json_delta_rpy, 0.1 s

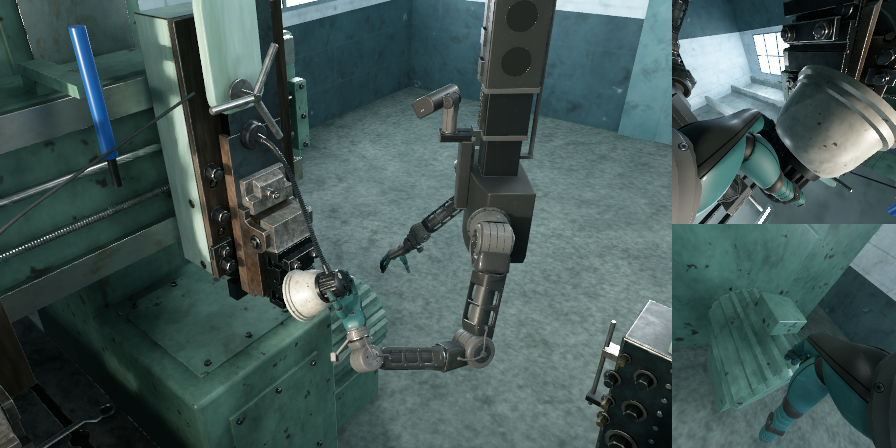R 301 -453 763, 0 0 -100, 100 0 0, 96, tips 15 -12 123, 21 106 124, 4 106 125, -13 107 122. L 498 428 1346, 43 -2 90, 4 100 0, 74, tips 15 0 126, 20 -91 126, 3 -87 125, -13 -85 122. Base. Camera 363 1672 2291, 8 -85 -51, -100 -7 -3

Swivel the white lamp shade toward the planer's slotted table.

{"left": {"rotation": {"roll": 0.1, "pitch": -0.7, "yaw": 1.0}, "grip": 0.61, "thumb": {"thumb_x": 0.0, "thumb_y": -1.0, "thumb_z": 0.0}, "index": {"index_x": 0.1, "index_y": 1.0, "index_z": 0.0}}}
